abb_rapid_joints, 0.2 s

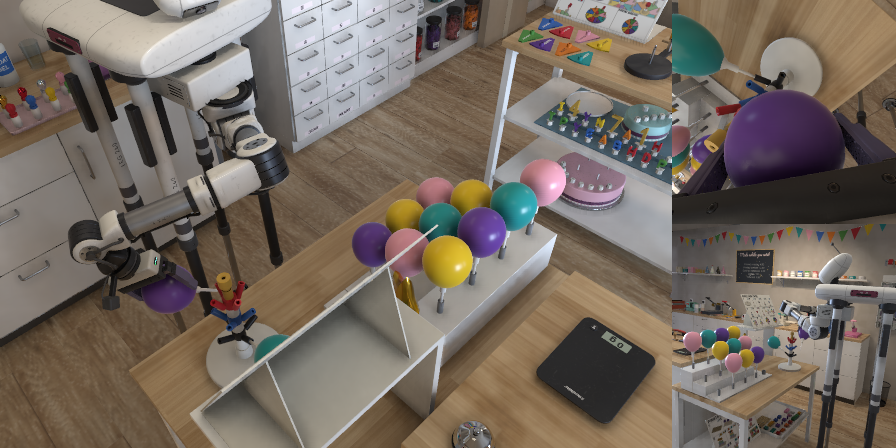R joints 24 110 95 95 71 111 113, 452 -414 1063, 23 40 -88, -71 -55 -44, 106. Torso joints 687. Base. Camera 1250 -767 2004, -47 54 -70, 78 63 -5
MoveAbsJ [24.0,110.5,95.1,95.4,71.3,111.1,113.0], vmax, fine, tool0;
g_MoveTo 106.1;
Set_torso [686.8];
Set_base [0.0,0.0,0.0];

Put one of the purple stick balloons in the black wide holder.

MoveAbsJ [33.5,108.9,103.7,82.3,73.4,111.1,128.2], vmax, fine, tool0;
g_MoveTo 100.6;
Set_base [0.0,0.2,0.0];
